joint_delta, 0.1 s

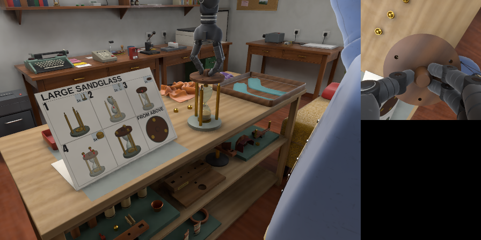R joints 147 34 -124 116 -72 41 -38, 632 -185 247, 0 -1 -100, -92 -38 0, 20, tips 0 -21 176, 15 21 178, -15 22 178. Torso joints 439. Base. Camera 24 578 493, 63 -64 -44, -71 -70 -1

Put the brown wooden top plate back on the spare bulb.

R497501502501503498504485t500518492i500487495m500483494 B500500500
